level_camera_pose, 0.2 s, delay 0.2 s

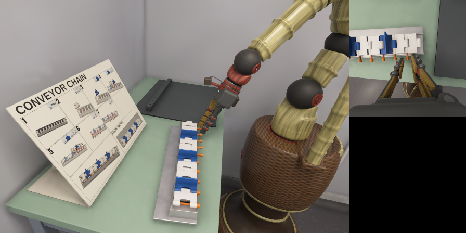R 143 425 660, -36 93 4, 10 0 99, 22. Camera 485, 3 51 86, 100 -6 0
R536606415464593504510500599022

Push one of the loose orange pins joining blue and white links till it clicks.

R535596414464593504519503598062
